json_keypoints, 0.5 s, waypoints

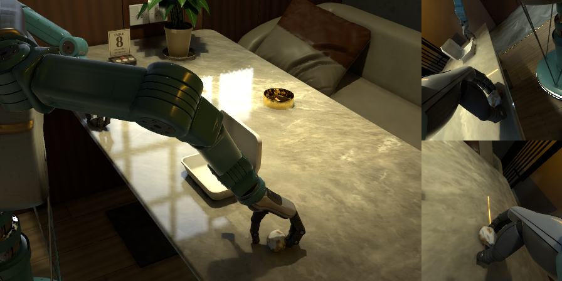R 525 -461 15, 2 -1 -100, 87 -50 2, 57, tips 14 7 125, 21 80 126, 4 78 125. L 364 227 15, 1 -1 -100, -26 96 -1, 52, tips 15 -9 125, 21 -76 126, 4 -75 125. Camera -55 -1133 766, 45 74 -50, 86 -50 3
{"right": {"points": [523.0, -459.6, 134.9, 491.7, -441.6, 14.2, 558.0, -479.7, 15.6], "thumb": [14.4, 7.1, 124.6], "index": [21.0, 79.5, 125.9], "middle": [4.2, 77.8, 125.4]}, "left": {"points": [363.2, 228.3, 134.8, 354.6, 261.2, 14.3, 373.5, 192.2, 15.4], "thumb": [14.9, -9.0, 124.6], "index": [21.1, -76.4, 125.8], "middle": [4.2, -74.7, 125.4]}}

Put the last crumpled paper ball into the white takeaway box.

{"right": {"points": [522.8, -460.0, 133.3, 506.9, -451.2, 12.8, 543.5, -472.2, 13.8], "thumb": [14.7, 17.6, 124.2], "index": [21.1, 62.9, 125.6], "middle": [4.2, 63.5, 125.1]}, "left": {"points": [363.4, 227.8, 132.4, 359.4, 243.1, 11.9, 369.4, 206.5, 12.9], "thumb": [14.8, -23.3, 124.4], "index": [21.1, -58.9, 125.9], "middle": [4.2, -59.7, 125.5]}}
